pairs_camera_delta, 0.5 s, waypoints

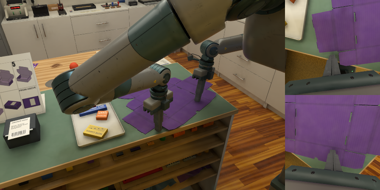R 281 20 1130, -11 90 42, 69 -23 68, 0. L 68 141 951, 3 83 55, 70 -41 58, 0. Base. Camera 662, -3 -84 -55

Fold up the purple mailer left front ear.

R: position x=+0 y=+2 z=+2 rotation rx=+0.4 ry=+0.0 rz=+0.0 grip=+5 | L: position x=+0 y=+3 z=+3 rotation rx=-0.1 ry=-0.1 rz=+0.1 grip=+5 | base forward=+0 left=+0 turn_left=+0.0
